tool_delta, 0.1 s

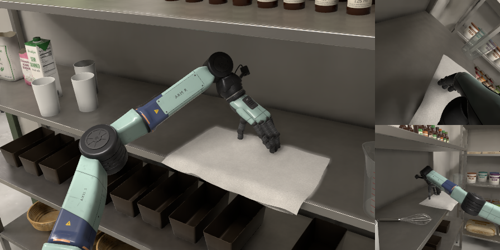R 151 625 1075, 1 100 -2, 80 -2 -61, 96, tips 16 -10 123, 21 106 124, 5 106 126, -13 107 122, -28 105 102. Camera 640, -4 46 89, 100 8 0

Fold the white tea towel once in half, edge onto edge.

R541496506502501499500t503502501i500500500m502496501r500500499l499499500
